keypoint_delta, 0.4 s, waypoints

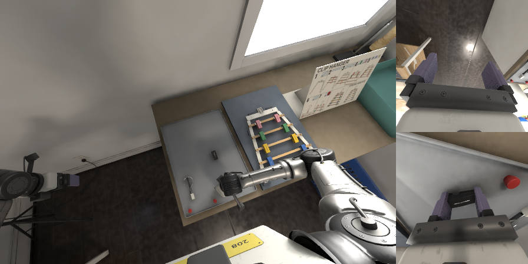R 128 782 17, 0 100 0, -74 0 -67, 48. L -518 590 14, 0 100 0, 95 0 31, 94. Base. Head -18 69. Camera 801, 0 93 36, 100 0 0

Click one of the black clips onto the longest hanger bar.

R500492500490500491510500509 B500500500
